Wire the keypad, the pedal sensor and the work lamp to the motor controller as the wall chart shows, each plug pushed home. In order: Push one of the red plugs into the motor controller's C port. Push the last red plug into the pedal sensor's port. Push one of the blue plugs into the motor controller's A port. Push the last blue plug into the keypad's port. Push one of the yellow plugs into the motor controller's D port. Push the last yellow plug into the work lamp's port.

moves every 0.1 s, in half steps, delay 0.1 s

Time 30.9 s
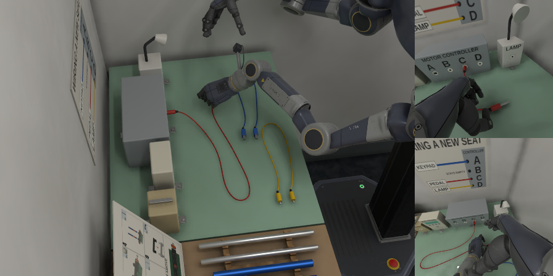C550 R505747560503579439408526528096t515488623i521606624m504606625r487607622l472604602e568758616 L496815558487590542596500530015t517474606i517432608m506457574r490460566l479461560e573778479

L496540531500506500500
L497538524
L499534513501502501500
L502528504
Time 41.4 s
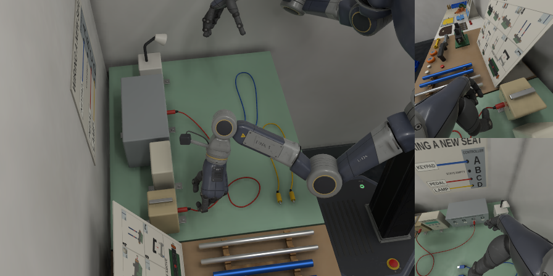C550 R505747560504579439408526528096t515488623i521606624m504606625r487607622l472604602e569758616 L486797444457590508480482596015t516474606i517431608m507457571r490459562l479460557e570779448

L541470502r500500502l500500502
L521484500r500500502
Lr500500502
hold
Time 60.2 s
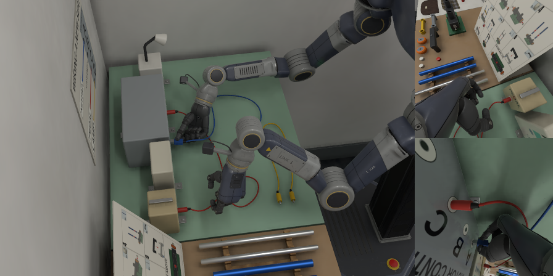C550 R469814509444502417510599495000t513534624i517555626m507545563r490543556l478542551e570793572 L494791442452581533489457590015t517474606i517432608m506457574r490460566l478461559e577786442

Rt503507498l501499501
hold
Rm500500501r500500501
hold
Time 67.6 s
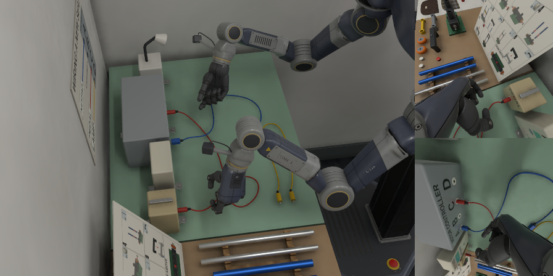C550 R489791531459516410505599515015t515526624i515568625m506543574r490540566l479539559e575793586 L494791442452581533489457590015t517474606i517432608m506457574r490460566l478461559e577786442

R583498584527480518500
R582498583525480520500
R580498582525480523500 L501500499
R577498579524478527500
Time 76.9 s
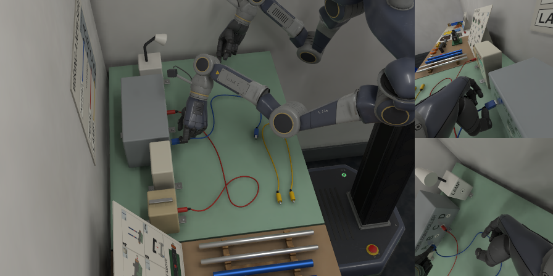C550 R505792581478542412456577547015t515526624i515568625m506543574r490540566l479539559e586803605 L473803508456590495488499599016t516474607i517431608m506456568r490460561l478459555e551773491

L546454503i500501500m500500505r500500502l500500502
L544458504500500500500m500500504r500500502l500500502e519522514
L539462505r500500502e541532553
L536468502r500500502e552530570
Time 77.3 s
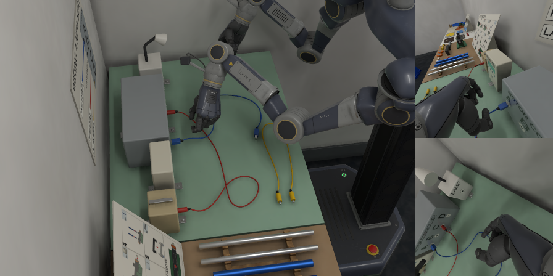C550 R505792581478542412456577547015t515526624i515568625m506543574r490540566l479539559e586803605 L481794509455589496488499599015t517474607i517432608m506456573r490460563l478460557e554777491

L525482498m500500501r500500502l500500501e535516547
Le513504519
L503500497l501500501
Lr500500501
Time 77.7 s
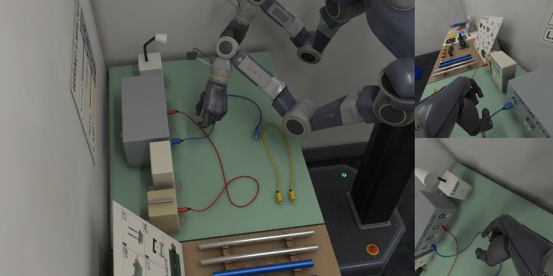C550 R505792581478542412456577547015t515526624i515568625m506543574r490540566l479539559e586803605 L485791509456590496488499599015t517474607i517432608m506456574r490460565l478460558e561781501

L501500499t501499500i500501500l501501501
L490516496t501497499i501502499m500500499r500500499
L476538494499500499500t500499500i500501500m500501500r500501500
L465552491m500501500r500501500
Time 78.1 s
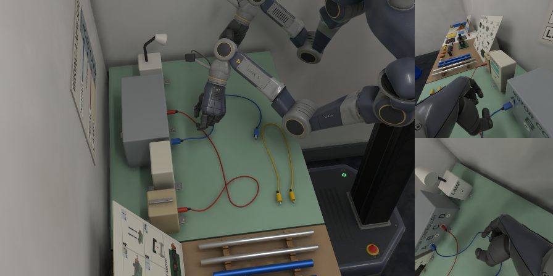C550 R505792581478542412456577547015t515526624i515568625m506543574r490540566l479539559e586803605 L483794509456590495488499599013t517473606i518433607m506456574r490460566l479461559e561781501

L463558491500498500500t500501500m500500501r500500501
L467554492
L474548493
L483538495
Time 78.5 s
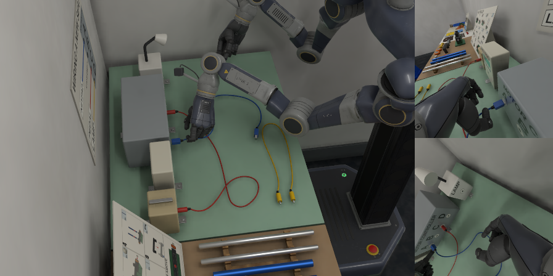C550 R505792581478542412456577547015t515526624i515568625m506543574r490540566l479539559e586803605 L475807507457590494487500599014t517473606i517433608m506457575r490460566l479461560e560779501

L493530496
L497528497
L499528499
L500518497
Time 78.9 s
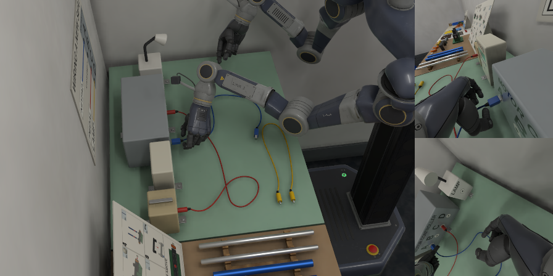C550 R505792581478542412456577547015t515526624i515568625m506543574r490540566l479539559e586803605 L472815507456590494487500599014t517473606i517433608m506457575r490460566l479461560e559778501

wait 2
L503498500
hold
Lt500498500i500503500
L500498500t500495500i500505500
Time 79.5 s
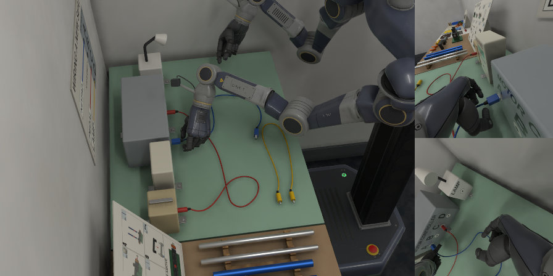C550 R505792581478542412456577547015t515526624i515568625m506543574r490540566l479539559e586803605 L472816507456590494487500599014t517473606i517433608m506457575r490460566l479461560e559779501

L499498501
Li500505500
Li500505500
Lt500499500i500505500
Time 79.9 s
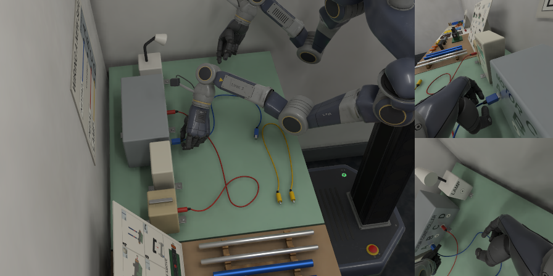C550 R505792581478542412456577547015t515526624i515568625m506543574r490540566l479539559e586803605 L472816507456590494487500599006t517468606i518439608m506457575r490460566l479461560e559778501

Lt501498500i501505500
L499498499t501497500i501505500
L496498499t500496500i501505500
L494498498t500496500i501505499
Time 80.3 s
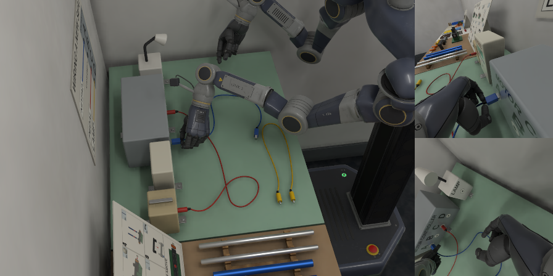C550 R505792581478542412456577547015t515526624i515568625m506543574r490540566l479539559e586803605 L471816507457590494487500599000t518466606i519444608m506457575r490460566l479461560e558777501

L490498499499502501500i501506499
L487498499t500502500
L484496500t500496497i501506496m500500499r500500499l500500499
L480496498t501488493i502513492m500500497r500500497l500500498
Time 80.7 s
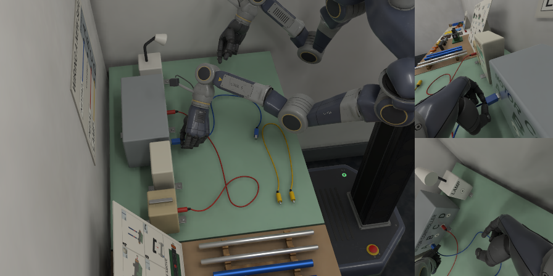C550 R506792581478542412456576547015t515526624i515568625m506543574r490540566l479539559e586803605 L471816507457590493487501599000t518465607i519445609m506457575r490460566l479461560e558776502

L477494499t502481488i504518487l501500497
Lm500500497r500500497
Lt502484491m500500497r500500497l501499497
L486494501i504517489m500500497r500500497
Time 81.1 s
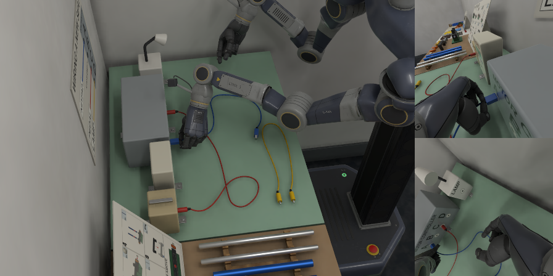C550 R506792581478542412456577547015t515526624i515568625m506543574r490540566l479539559e586803605 L470816507457590493487501599000t518462604i519446607m506456571r490460563l479461556e557775502

Lm500500497r500500497l500500498
Lm500500497r500500497l500500498
L492494501
L499494501m500500498l500500498
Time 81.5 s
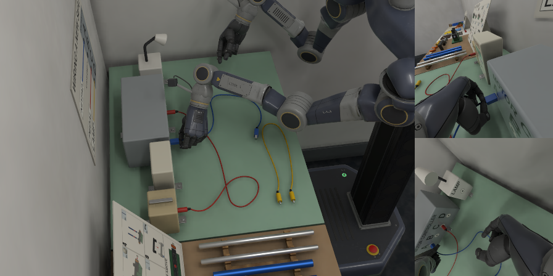C550 R506792581478542412456576547015t515526624i515568625m506543574r490540566l479539559e586803605 L470816507457590493487501599000t518462604i519446607m506456568r490460560l479460554e557775502

L501494501t502489494i503512492m500500499l501500500
L503496503t500500499i500500498m500500502r500500502l500500503
L504496504t500508501i499488500m500499504r500499505l500501503
L504494501t499512502i498486501m500499504l500500506
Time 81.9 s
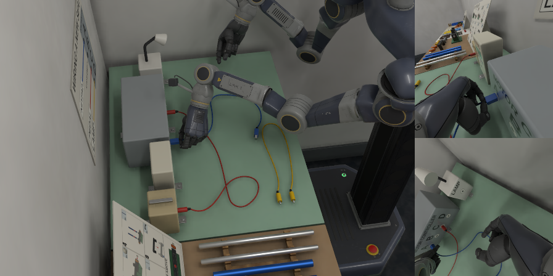C550 R505792581478542412456577547015t515526624i515568625m506543574r490540566l479539559e586803605 L470816507456590494487501599000t518462605i519444607m507456568r490460560l479461554e557776501

L510476501t499512503i498486501m500499504r500500504l500500504
L516452500t500507502i499494501m500501504
L530436502t500502500i500499500r500500502l500500501
L546432503
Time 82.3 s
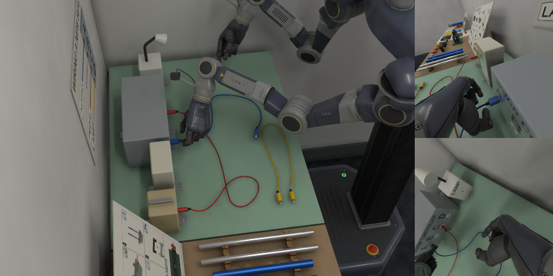C550 R505792581478542412456577547015t515526624i515568625m506543574r490540566l479539559e586803605 L474807508456590494488501599016t517474607i517431608m507456574r490460565l479461559e559778501

L557434505
L564438506i500501500
L556450507e519512512
L541462505e527506532
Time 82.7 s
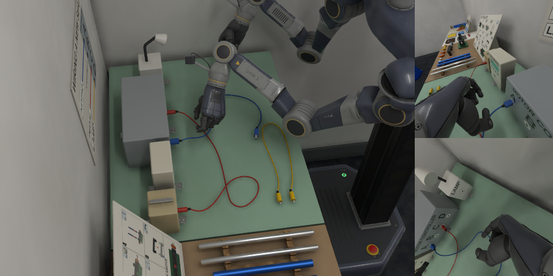C550 R505792581478542412456577547015t515526624i515568625m506543574r490540566l479539559e586803605 L486793510456589494488500599015t517474606i517432608m507456574r490460566l479461559e563783502

L526478501e522502530
L511492499e508500515
hold
hold
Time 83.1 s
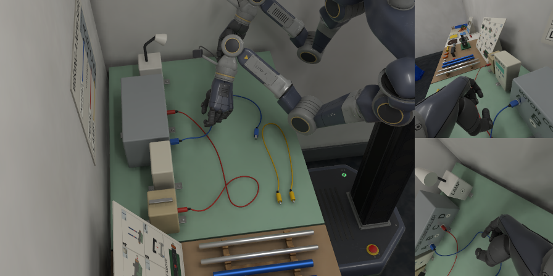C550 R505793581478542412456577547015t515526624i515568625m506543574r490540566l479539559e586803605 L489791510456590494488501599015t517474606i517432608m507456574r490460566l479461559e566783506

hold
hold
B500502500
B498510500
B495522500
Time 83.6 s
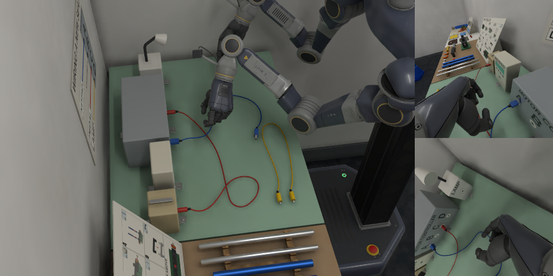C550 R505793581478541412456577547015t515526624i515568625m506543574r490540566l479539559e586803605 L489791510456590494488501599015t517474606i517432608m507456574r490460566l479461559e566783506

B492534500
B490545500
B489553500
B488558500
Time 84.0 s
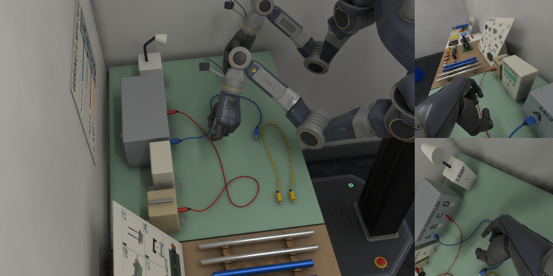C550 R513792561478542412456577547015t515526624i515568625m506543574r490540566l479539559e593803586 L496791490456590494487501599015t517474606i517432608m507456574r490460566l479461559e574783486

B487560500
B487559500
B488555500
B490549500
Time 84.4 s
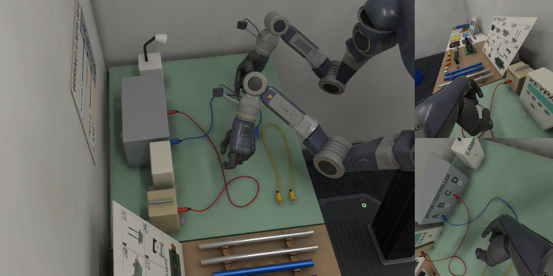C550 R521792539478542412456576547015t515526624i515568625m506543574r490540566l479539559e600803566 L504791468456590494487501599015t517474606i517432608m507456574r490460566l479461559e581783467

B492540499
B494529500
B496517500
hold
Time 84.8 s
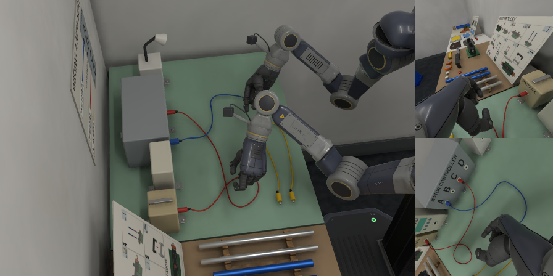C550 R526792522478542412456576548015t515526624i515568625m506543574r490540566l479539559e607803547 L510791452456590494488500599015t517474606i517432608m507456574r490460566l479461559e587783448

hold
hold
hold
hold
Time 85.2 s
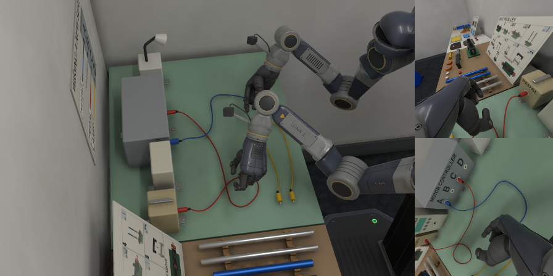C550 R526793524478541412456577547015t515526624i515568625m506543574r490540566l479539559e607803548 L510791453456590494488501599015t517474606i517432608m507456574r490460566l479461559e587783448

R504500498507490507500t500498500i500501500
R505506507516480515500
R507512514522472520500
R509518514525468523500
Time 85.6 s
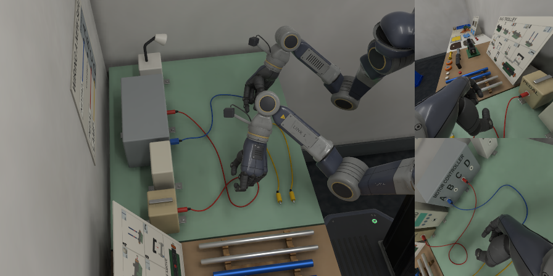C550 R527794525484547413446569548017t515524624i515569625m506543574r490540566l479539559e608803548 L510791452456590494488501599015t517474606i517432608m507456574r490460566l479461559e587783448

R511522512527466527500
R512524513524466530500
R514528515523466531500
R512532516523466531500
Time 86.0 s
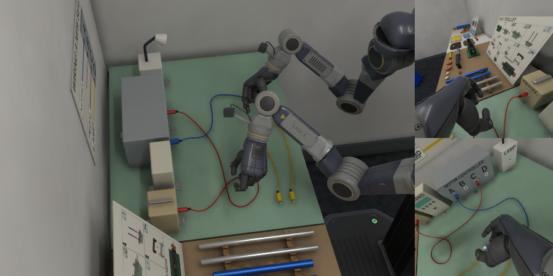C550 R530801529495563422419543540017t515524624i515569625m506543574r490540566l479539559e614805543 L510791453456590494488501599015t517474606i517432608m507456574r490460566l479461559e587783448

R512534516522466533500
R514532518518466534500
R514528515515468535500
R511522512513472533500
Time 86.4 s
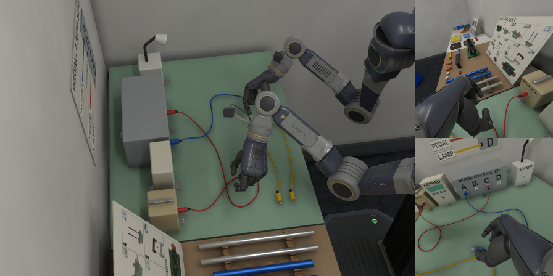C550 R532808533496572430404516522017t515524624i515569625m506543574r490540566l479539559e619808535 L510791453456590494488501599015t517474606i517432608m507456574r490460566l479461559e587783448

R509518508512476526500
R506512505507482519500
R504506501504492511500
R503500500502498504500
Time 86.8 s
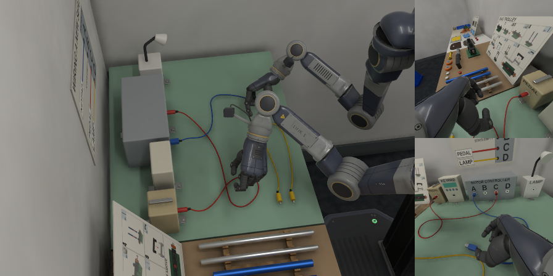C550 R532812535494575434400500509017t515524624i515569625m506543574r490540566l479539559e620808532 L510791453456590494488501599015t517474606i517432608m507456574r490460566l479461559e587783448

hold
hold
R500516476500502500500t500504500i500497500
R499534456
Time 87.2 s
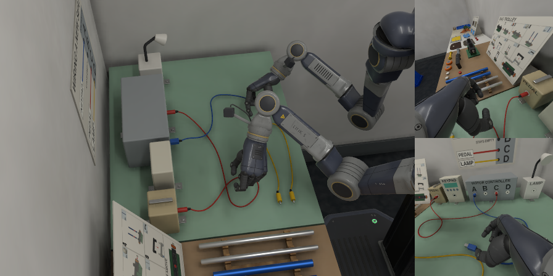C550 R532813533493575434400500510016t515525624i515569625m506543574r490540566l479539559e621809529 L510791453456590494488501599015t517474606i517432608m507456574r490460566l479461559e587783448

R497538458500502500500t500503500i500498500
R500536470t500504499i500497499
R503532487500502500500t501509498i501491498m500500497r500500498l500500498
R505524497t500502500i500498500m500501500r501500500l500500501
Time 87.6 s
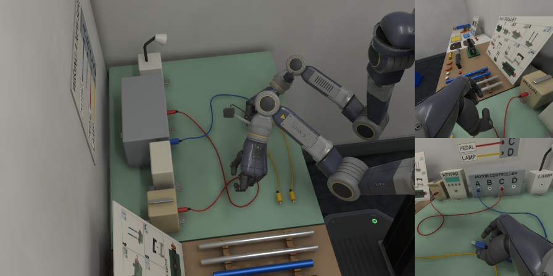C550 R532821527493575434401500511008t515530623i516564624m506543574r490540565l479539559e623809519 L510791452456590494488501599015t517474606i517432608m507456574r490460566l479461559e587783448

R506514500t500505499i500495499m500500499r500500499l500500499
R504506498t499495501i499504501m500500502r500500502l500500501
Rr500500501
Rt499494501
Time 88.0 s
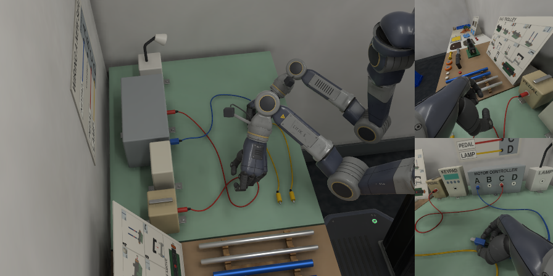C550 R532823527492574434401500511007t516532623i515564625m506543574r490540566l478539559e623809518 L510791453456590494488501599015t517474606i517432608m507456574r490460566l479461559e587783448

Rt499501501i500498500
hold
Rt499503501i500496501
Rt499505500i500497500
Rt499505500i500496500
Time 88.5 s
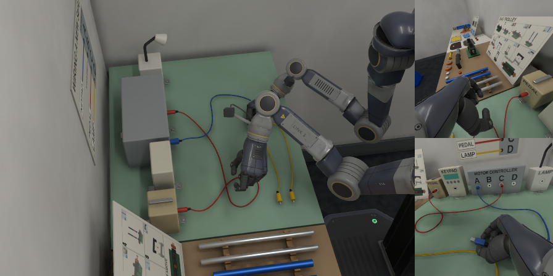C550 R532823527493575434401500511006t516532625i515562626m506543574r490540566l478539559e623809518 L510791453456590494488501599015t517474606i517432608m507456574r490460566l479461559e587783448

Rt500506500i501494500
Rt500503499i501497499
Rt500508497i501492497m500500498r500500498l501500499
Rt501513495i502488495m500500497r500500497l501500497
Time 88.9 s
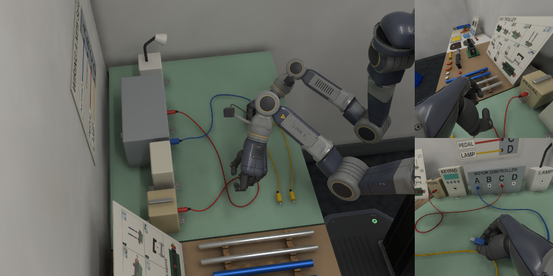C550 R532823527493575434401500511002t516534625i516560626m506543574r490540566l478539559e623809518 L510791453456590494488501599015t517474606i517432608m507456574r490460566l479461559e587783448

Rt500508497i501493497
Rt500506498i501494498m500500497r500500497
Rm500500497r500500497l500500498
Rm500500497l500500498
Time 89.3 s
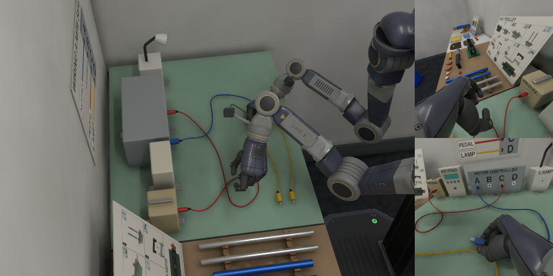C550 R532824527492575434401500511002t516535624i516560625m506544571r490540562l479539556e623809518 L510791453456590494488501599015t517474606i517432608m507456574r490460566l479461559e587783448

R501498499m500500497r500500497l500500498
hold
Rm500500497r499501498l500501499
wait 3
R498468496501502499500
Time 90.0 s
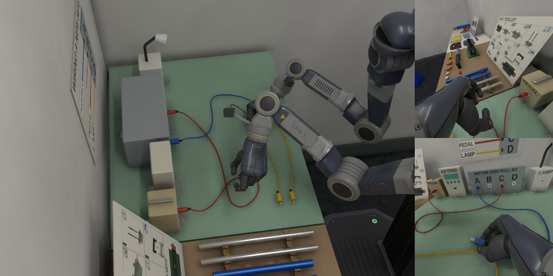C550 R532824527492575434401500511002t516535624i516560625m506544566r490541559l478540554e623809518 L510791453456590494488501599015t517474606i517432608m507456574r490460566l479461559e587783448

R494438489500504494500r500501499l500501499
R486432477496514480500
R477438469494528468500t500507498i501492498m500501499e478492582
R468448461491534462500t500509497i501491497m500501498r500501499l501500499e462484594
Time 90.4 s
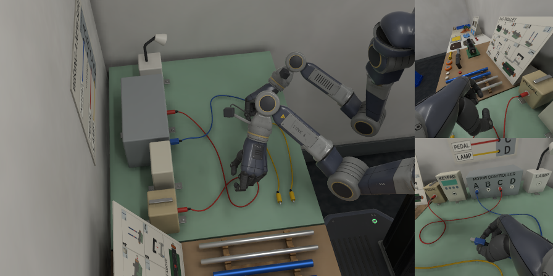C550 R530812524495574433402511519002t516535624i516560625m506544566r490542558l478541553e622809525 L510791453456590494488501599015t517474606i517432608m507456574r490460566l479461559e587783448

R463460457486538458500t501510497i502490497r500501498
R459468450482538460500t501512496i502488496m500500498l500501499
R456476447481538462500t501513496i502487496l500501499
R453484445478538462500
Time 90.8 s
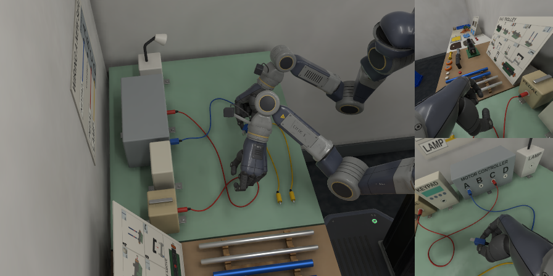C550 R521804513498568427419542541002t515535624i516559625m507545563r490543556l478542552e610805544 L510791453456590494488501599015t517474606i517432608m507456574r490460566l479461559e587783448

R450490442474538463500i502487495
R447496440472538465500t502513496
R445502441471538466500
R445508441467538471500
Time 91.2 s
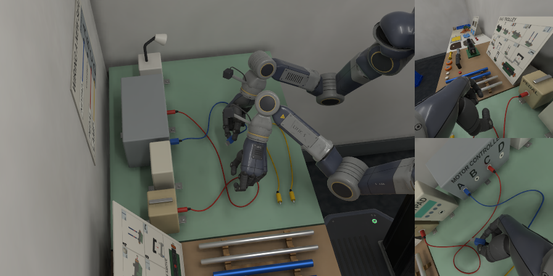C550 R508802498491551415452573549002t515535624i516559625m507545563r490543556l478542551e589797547 L510791453456590494488501599015t517474606i517432608m507456574r490460566l479461559e587783448

R444512442467538474500
R446518444465538477500e467492476
R447522448463538478500
R450524453461538481500
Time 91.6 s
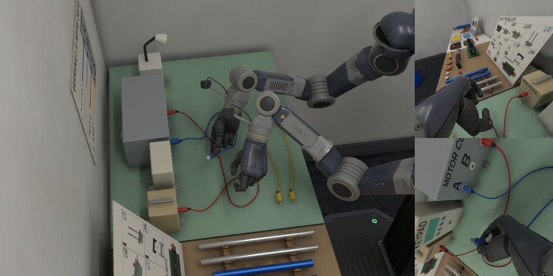C550 R494805485474531408481591536002t515535624i516559625m507545563r490543556l478542551e582796541 L510791453456590494488501599015t517474606i517432608m507456574r490460566l479461559e587783448

R452524458458536484500
R458526466461534487500
R464526474465532491500
R469522483473526495500
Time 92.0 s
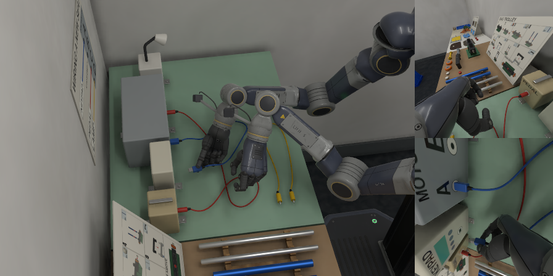C550 R485809478456510411497599513002t515535624i516559625m507545563r490543556l478542551e582797536 L510791453456590494488501599015t517474606i517432608m507456574r490460566l479461559e587783448

R475518489479518497500
R487510494490510499500
R497504500497504500500t501512496i502489496
Rt501507498i501493498
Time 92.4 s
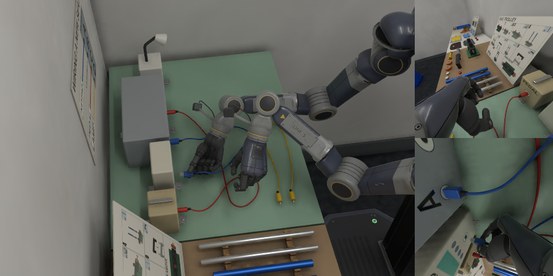C550 R479812476446500416500600500002t515535624i516559625m507545563r490543556l478542551e583798532 L510791453456590494488501599015t517474606i517432608m507456574r490460566l479461559e587783448

R503498500t501506499i501495499m500500501
R501498499r500500501l501499501
R496500496499502499500m500500502
R490502496496504496500i501493498
